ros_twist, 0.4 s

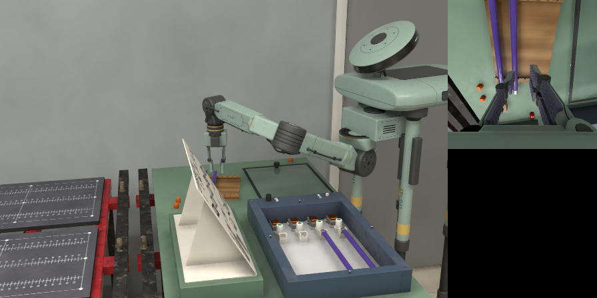R 666 -274 925, -1 1 -100, -89 45 1, 28. Base. Camera 1448 1579 1675, -38 -87 -32, -91 41 -2

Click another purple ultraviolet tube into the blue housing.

twist: {linear: {x: -0.006, y: -0.111, z: -0.077}, angular: {x: 0.00, y: 0.00, z: -0.03}}
gripper: {position: 0.028}
cmd_vel: {linear: {x: 0.000, y: 0.000}, angular: {z: 0.000}}
